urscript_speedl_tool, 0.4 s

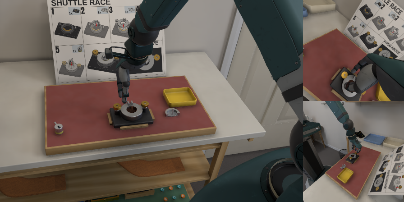R -32 579 753, 0 94 -35, -27 34 90, 21, tips 16 22 125, 15 72 126, 7 43 75. Base. Camera 689, 6 62 79, 100 -9 0

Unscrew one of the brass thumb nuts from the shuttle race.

speedl(in_tool([0.016, 0.001, 0.004, -0.42, 0.25, 0.04]), a=5)
rq_move(199)
set_thumb([0.000, 0.000, 0.000])
set_index([0.000, 0.000, 0.000])
set_middle([0.000, 0.000, 0.000])
set_base([0.000, 0.000, 0.000])
